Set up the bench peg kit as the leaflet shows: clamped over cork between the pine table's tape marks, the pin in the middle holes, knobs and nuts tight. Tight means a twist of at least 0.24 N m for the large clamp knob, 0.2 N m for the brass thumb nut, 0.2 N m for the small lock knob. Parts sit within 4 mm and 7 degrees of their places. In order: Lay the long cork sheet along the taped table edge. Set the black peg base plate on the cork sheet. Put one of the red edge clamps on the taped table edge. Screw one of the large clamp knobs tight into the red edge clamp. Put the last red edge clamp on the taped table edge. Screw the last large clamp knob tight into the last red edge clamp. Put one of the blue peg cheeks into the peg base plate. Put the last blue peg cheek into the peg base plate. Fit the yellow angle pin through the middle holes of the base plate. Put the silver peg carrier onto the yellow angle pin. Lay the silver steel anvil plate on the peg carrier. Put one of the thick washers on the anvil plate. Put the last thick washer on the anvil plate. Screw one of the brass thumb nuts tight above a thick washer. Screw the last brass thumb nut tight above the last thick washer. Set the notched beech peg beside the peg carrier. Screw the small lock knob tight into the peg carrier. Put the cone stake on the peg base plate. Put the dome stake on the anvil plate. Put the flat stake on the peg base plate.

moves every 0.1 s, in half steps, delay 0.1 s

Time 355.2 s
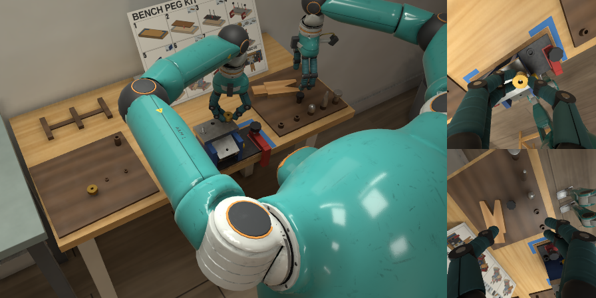C549 R560697493500600500518500402076t500453646i512546647m488546647e629641463 L509702453502600500600498494016t500517645i512484646m488484646e466635392

L500500500500606500500
L500500500500606500500
L500500500500606500500
L500500500500606500500
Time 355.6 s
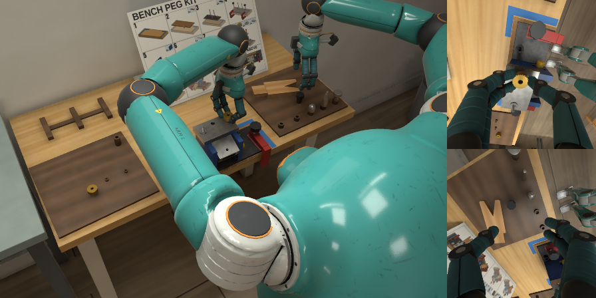C549 R560697493500600500518500402076t500453646i512546647m488546647e629641463 L509702453502600500558498419016t500517645i512484646m488484646e466635392

L499500502500606500500
L499500502500604500500
L499500502500598500500
L500500500500560500500
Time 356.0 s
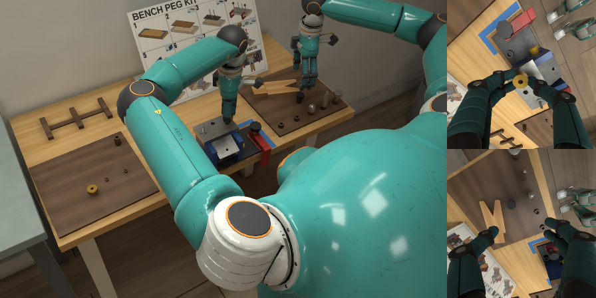C549 R560697493500600500518500402076t500453646i512546647m488546647e629641463 L509702453503600500492500400016t500517645i512484646m488484646e466636392

L500500500500522500500
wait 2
Lt500490496i500510497m500507498
Lt500497499i500503499m500502499
Lt500501500i500499500m500499500
Lt500502500i500498500m500498500
L500502500t500503500i500497500m500497500
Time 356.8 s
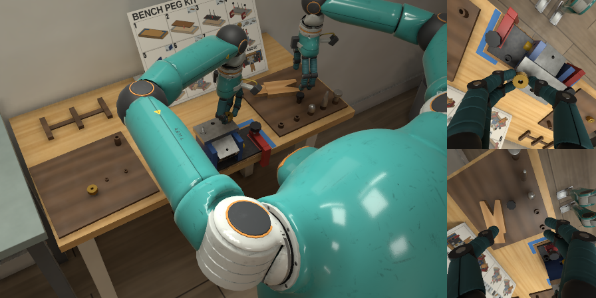C549 R560697493500600500518500402076t500453646i512546647m488546647e629641463 L509702453503600500457501410018t500518646i512483647m488484647e466636392

Lt500504500i500496500m500496500
Lt500505500i500495500m500494500
Lt500503500m500496500
Li500498500
hold
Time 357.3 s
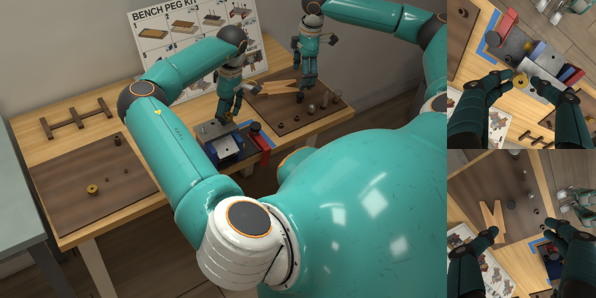C549 R560697493500600500518500402076t500453646i512546647m488546647e629641463 L509702453503600500457501410030t500524646i512477647m488477647e466636392

L500500500500492500500
L500500500500454500500
L501500498500414500500
L503500500500394500500
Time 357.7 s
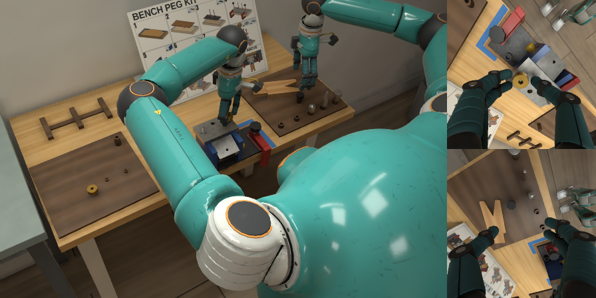C549 R560697493500600500518500402076t500453646i512546647m488546647e629641463 L509702453503600500470500405030t500524646i512477647m488477647e466636392

L503498500500390500500
L502500501500390500500
L502500501500390500500
L502500501500390500500
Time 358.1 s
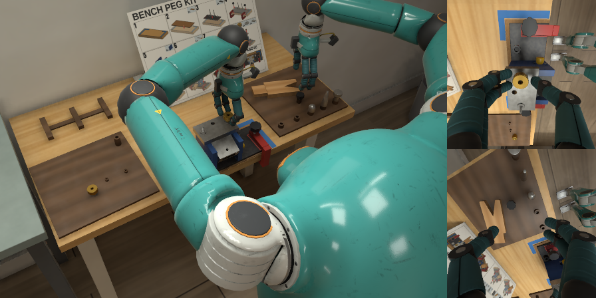C549 R560697493500600500518500402076t500453646i512546647m488546647e629641463 L509702453502600500557498418030t500524646i512477647m488477647e466636392

L502500501500388500500
L502500501500390500500
L502500501500390500500
L500500503500390500500
